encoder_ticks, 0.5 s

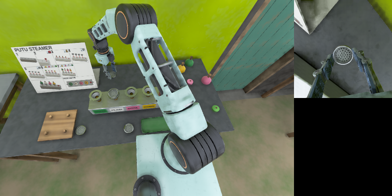R joints -23 59 16 67 -17 56 -21, 568 329 893, 0 0 -100, 88 -47 0, 56. Torso joints 411. Base. Head -4 60. Camera -13 130 1530, 50 -4 -87, -8 -100 0
1791,2720,2232,2813,1859,2682,1806,56,411,0,0,2048,1997,2733

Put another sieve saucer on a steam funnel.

1852,2469,2259,3112,1891,2639,1808,55,411,0,0,2048,1997,2733
